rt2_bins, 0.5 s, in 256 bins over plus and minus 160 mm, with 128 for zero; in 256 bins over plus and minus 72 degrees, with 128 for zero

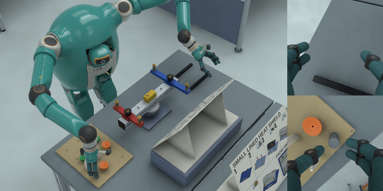R 589 -413 81, 0 -1 -100, 74 -68 1, 37, tips 0 -28 145, 12 26 147, -12 26 147. L 541 429 100, 70 26 -67, 35 -94 -1, 90, tips 0 54 146, 12 -53 147, -12 -53 146. Base. Camera 1474 -882 1560, -52 45 -73, 68 74 -3

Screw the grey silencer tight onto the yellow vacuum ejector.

0 124 131 105 129 128 127 225 128 136 126 128 122 127 128 122 127 128 128 128 128 128 128 73 128 128 128 128 128 128 128 128 128 128 128 128
